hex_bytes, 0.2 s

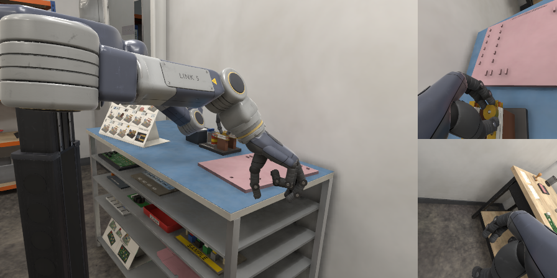R 144 253 553, 0 100 0, 100 -1 -3, 49, tips 15 14 125, 24 79 126, 6 78 125, -10 40 66, -21 40 60. L 90 315 1380, 2 100 -1, -94 2 34, 18, tips 16 -31 124, 24 -64 125, 6 -65 125, -9 -41 57, -21 -41 51. Base. Camera 428, 1 25 97, 100 -4 0

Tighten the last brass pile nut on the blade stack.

8008008008008008007CE8008008008008008008008008008008008008008008008027FF8078077F8711D3E82C86181B8067C880D8017BD80F80180280F800800800800800800
